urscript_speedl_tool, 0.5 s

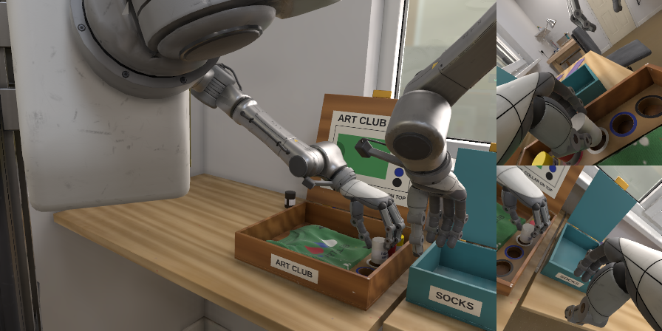R 306 294 665, 0 100 0, 75 0 66, 49, tips 13 18 134, 25 84 135, 7 83 135, -11 84 131. L 298 392 878, 23 95 -20, -73 31 61, 29, tips 15 -28 134, 25 -72 135, 7 -74 135, -11 -69 132. Base. Camera 471, 1 25 97, 100 -2 0

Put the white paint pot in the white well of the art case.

speedl(in_tool([0.000, 0.000, 0.000, 0.00, 0.00, 0.00]), a=5) # right
rq_move(134) # right
set_thumb([0.000, 0.000, 0.000]) # right
set_index([0.000, 0.000, 0.000]) # right
set_middle([0.000, 0.000, 0.000]) # right
set_ring([0.000, 0.000, 0.000]) # right
speedl(in_tool([0.003, 0.010, 0.009, 0.00, 0.00, 0.00]), a=5) # left
rq_move(221) # left
set_thumb([0.000, 0.001, 0.000]) # left
set_index([0.000, 0.000, 0.000]) # left
set_middle([0.000, 0.000, 0.000]) # left
set_ring([0.000, 0.000, 0.000]) # left
set_base([0.000, 0.000, 0.000])
